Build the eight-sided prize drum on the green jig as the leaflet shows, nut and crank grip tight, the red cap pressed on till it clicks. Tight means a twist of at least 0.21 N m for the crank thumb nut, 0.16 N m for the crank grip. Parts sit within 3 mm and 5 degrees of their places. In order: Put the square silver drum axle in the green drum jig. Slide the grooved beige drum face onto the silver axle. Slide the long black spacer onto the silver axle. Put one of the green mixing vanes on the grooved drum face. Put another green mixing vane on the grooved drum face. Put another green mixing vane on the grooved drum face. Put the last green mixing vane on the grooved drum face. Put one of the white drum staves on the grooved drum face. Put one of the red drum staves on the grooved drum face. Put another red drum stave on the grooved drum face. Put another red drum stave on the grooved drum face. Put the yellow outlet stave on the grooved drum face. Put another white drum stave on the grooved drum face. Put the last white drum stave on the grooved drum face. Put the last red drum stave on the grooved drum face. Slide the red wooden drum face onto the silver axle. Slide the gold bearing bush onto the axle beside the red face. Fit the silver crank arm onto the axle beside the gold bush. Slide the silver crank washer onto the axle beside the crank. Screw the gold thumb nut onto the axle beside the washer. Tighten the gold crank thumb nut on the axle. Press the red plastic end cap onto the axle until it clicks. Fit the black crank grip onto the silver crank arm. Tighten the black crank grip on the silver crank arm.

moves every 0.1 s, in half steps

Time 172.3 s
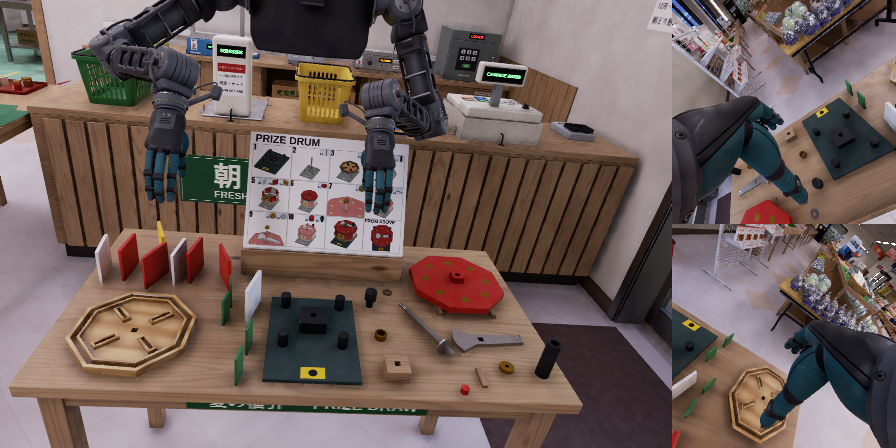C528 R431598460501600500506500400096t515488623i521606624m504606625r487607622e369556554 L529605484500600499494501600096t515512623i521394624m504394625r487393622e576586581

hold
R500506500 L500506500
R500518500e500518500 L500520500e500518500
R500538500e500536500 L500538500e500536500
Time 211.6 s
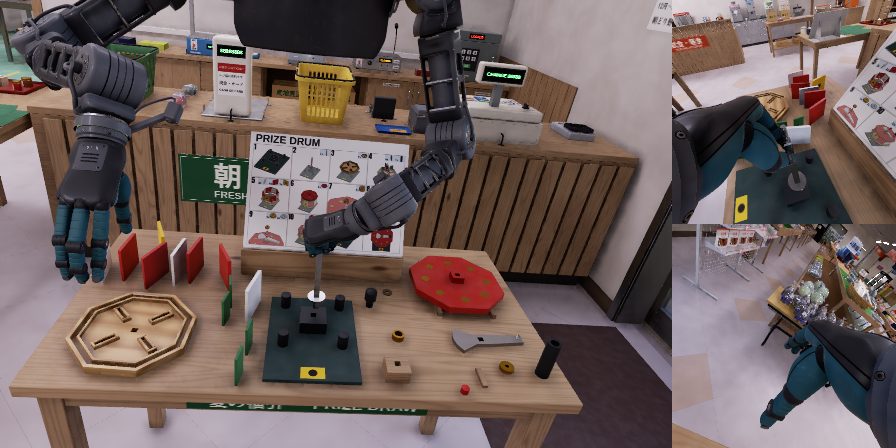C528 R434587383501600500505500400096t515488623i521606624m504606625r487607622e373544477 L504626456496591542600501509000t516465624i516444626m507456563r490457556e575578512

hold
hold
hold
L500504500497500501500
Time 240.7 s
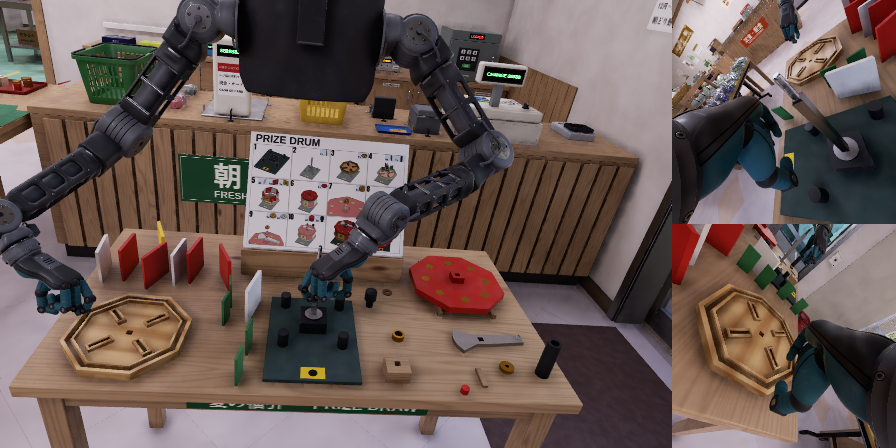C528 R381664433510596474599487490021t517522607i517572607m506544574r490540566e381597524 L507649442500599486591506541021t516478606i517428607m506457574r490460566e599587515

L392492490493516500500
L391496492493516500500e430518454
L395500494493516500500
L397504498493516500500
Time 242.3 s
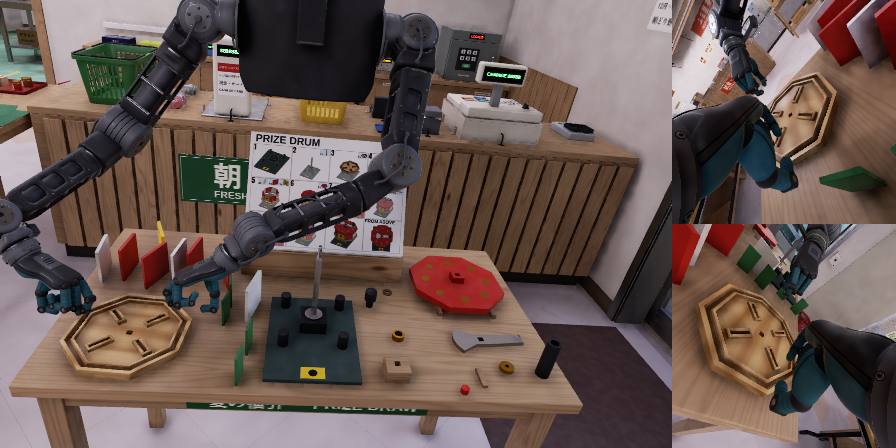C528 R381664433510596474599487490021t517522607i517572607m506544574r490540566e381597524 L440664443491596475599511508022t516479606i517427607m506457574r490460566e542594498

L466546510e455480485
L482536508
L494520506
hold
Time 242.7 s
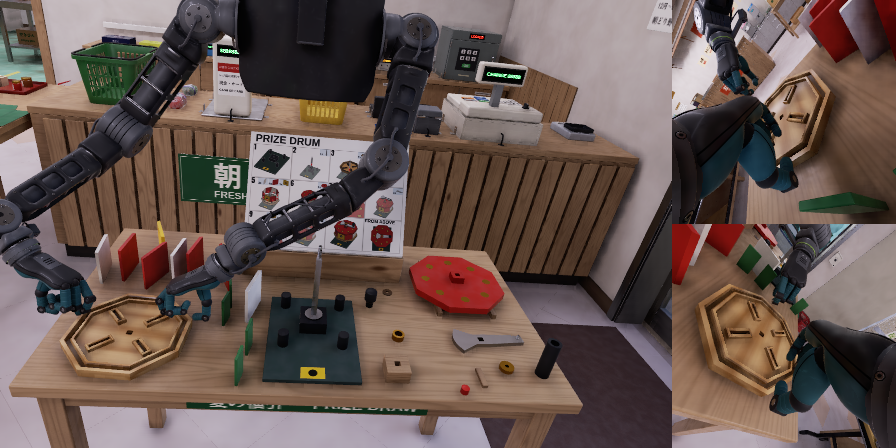C528 R381664433510596474599487490021t517522607i517572607m506544574r490540566e381597524 L435672445490596475599512508022t516479606i517427607m506457574r490460566e535592497

hold
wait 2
R500512500
R500524500 L500502500
R500542500 L498510499
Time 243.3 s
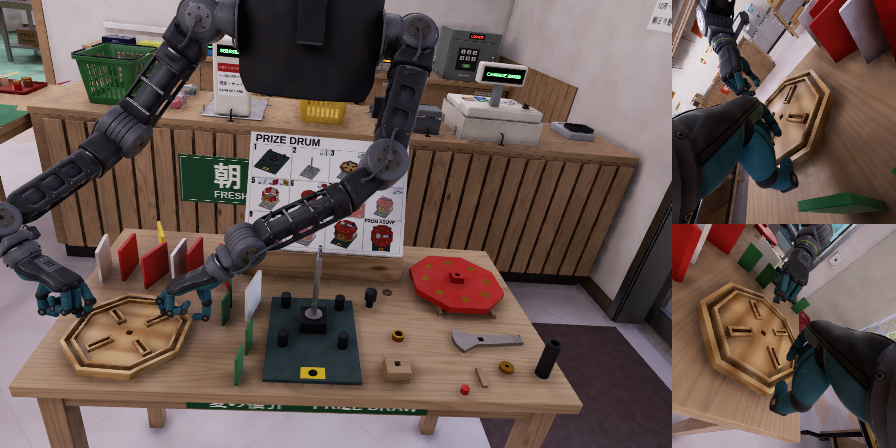C528 R381667433510596474599487490021t517522607i517572607m506544574r490540566e381597523 L435672445490596475599512508022t516479606i517427607m506457574r490460566e535592497

R498552499 L497520501
R497554501 L496530500
R499546502 L498534499498500499500
R497538501 L499532497
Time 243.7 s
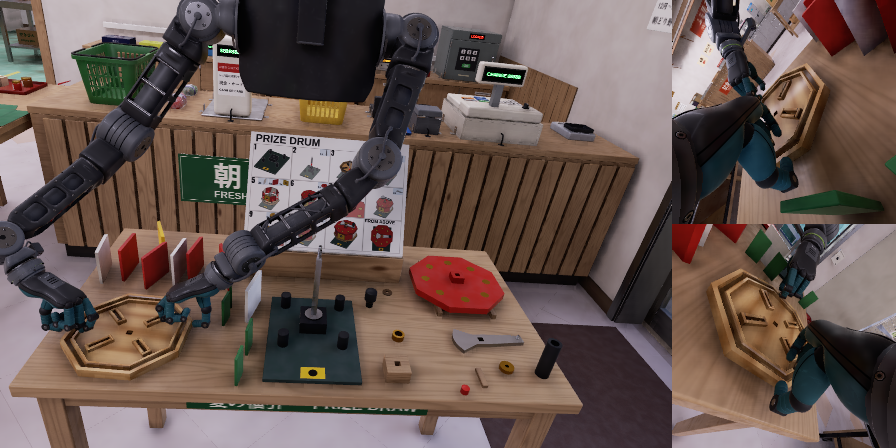C528 R381677433510596474599487490021t517522607i517572607m506544574r490540566e384597518 L435677445491596474599512508022t516479606i517427607m506457574r490460566e531592498

R498528499 L500524500
R501516498 L500514500
hold
hold
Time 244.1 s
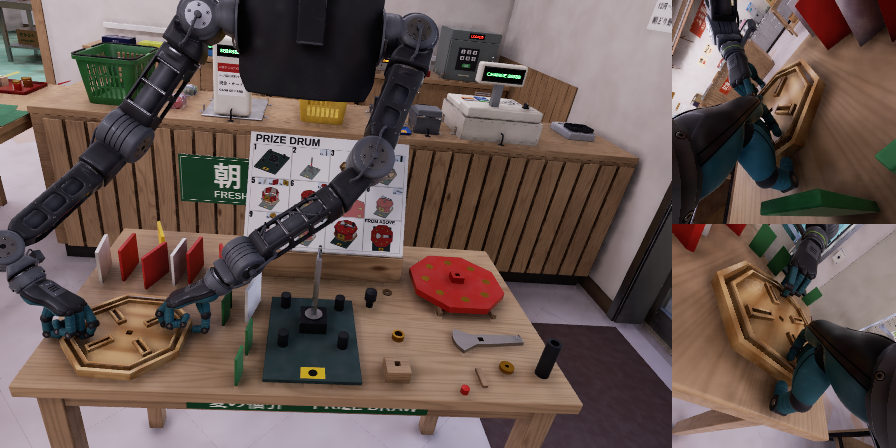C528 R381680433510596474599487490021t517522607i517572607m506544574r490540566e385596515 L434680445490596474599512508021t516479606i517428607m506457574r490460566e528592499

Rt500505500i500496501 Lt501495500i500504501
hold
hold
Rt501502500i501496501 Li500505500
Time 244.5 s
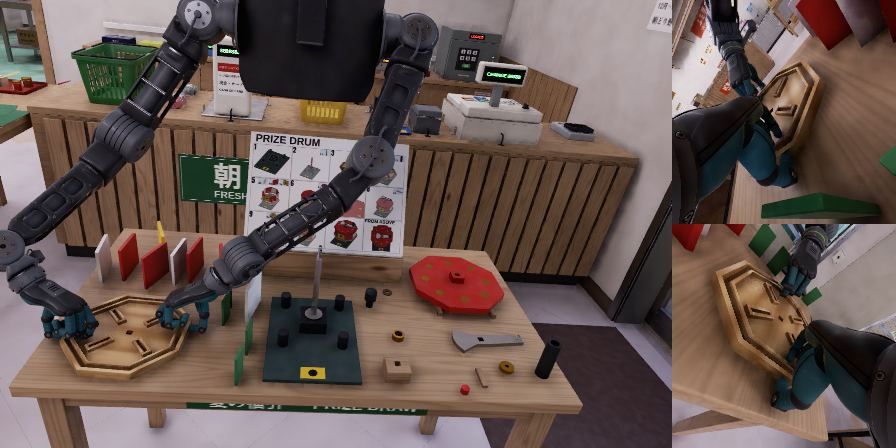C528 R381680433510596474599487490016t517526607i517569607m506544574r490540566e385596515 L434680445490596474599512508016t517474606i517430607m506457574r490460566e528592499

Ri501496501 Lt500499500
Rt500502500i500496501 Lt500498500i500505500
Rt500503500i500495501 Lt500502500
Rt499498500 Li501504501
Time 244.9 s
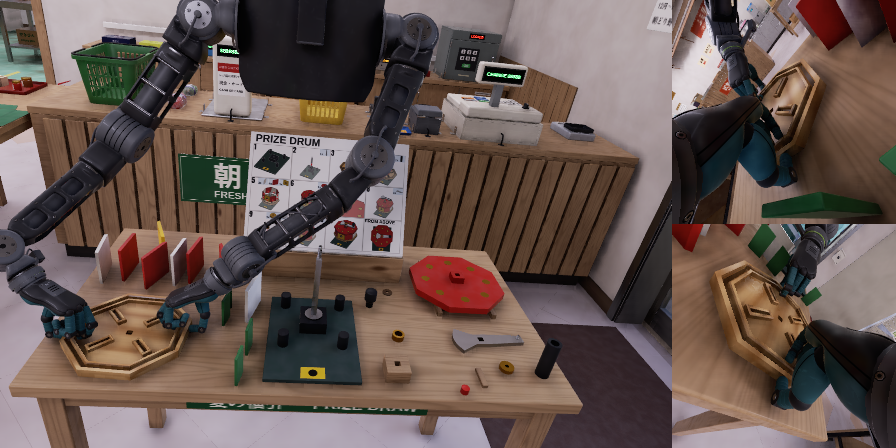C528 R381680432510596474599487490012t517528607i517566608m506544574r490540566e385596515 L434680444490596474599512508014t517474606i517434607m506457574r490460566e528592499

Ri501495500 Li501504501
Rt500498499i501495500 Li501504501
Li500505500
R499506506t501506498i501496498m500500499r500500499
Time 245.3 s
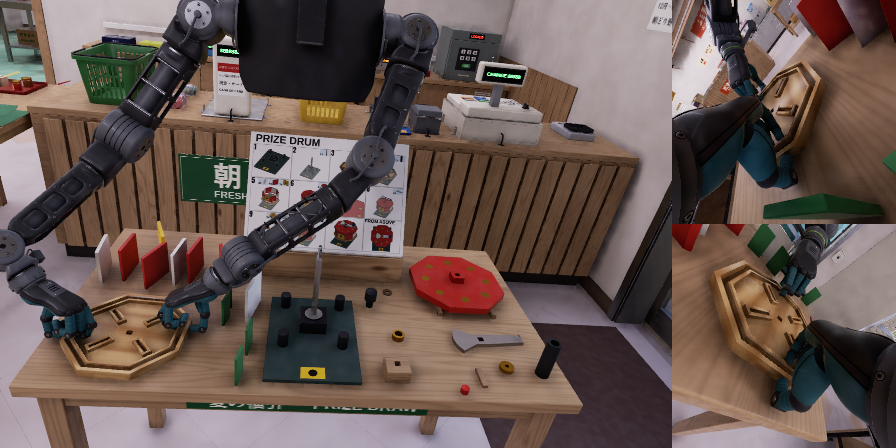C528 R381680432510596474599487490013t517526606i518563607m506544574r490540566e385596515 L434680444490596474599512508013t517476606i518438607m506457574r490460566e528592499

Rt501512496i501491496m500500497r500500497 Li500502500
Rt501516494i502487493 Lt500494499i501504498m500500499r500500499
Rm500500497r500500497 Lt501488497i502509496m500500497r500500497
R501496503t502514494i503485493m500500497r500500497 L506496501t501485494i502513493
